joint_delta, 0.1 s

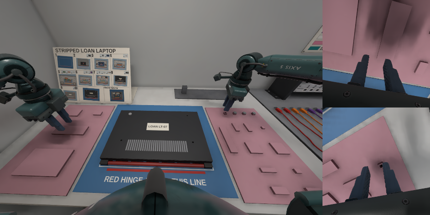R joints 117 53 -124 89 -74 79 -41, 499 -337 59, 0 0 -100, 95 -33 0, 25. L joints 107 75 -99 114 -82 95 -56, 391 351 90, 0 0 -100, 100 -7 0, 28. Torso joints 248. Base. Head -2 41. Camera 113 -3 401, 75 -3 -66, -4 -100 0

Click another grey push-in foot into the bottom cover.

R499539493460489514428500 L499500500500499499499500 B500500500
